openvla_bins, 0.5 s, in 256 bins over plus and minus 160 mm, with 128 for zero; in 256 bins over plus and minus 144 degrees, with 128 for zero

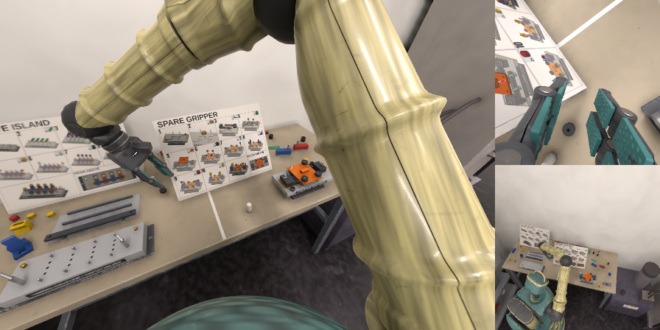R -285 41 542, 36 63 69, -42 77 -49, 35. Base. Camera 502, 0 -78 -63

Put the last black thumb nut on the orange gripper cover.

94 113 150 116 109 102 81 128 128 128
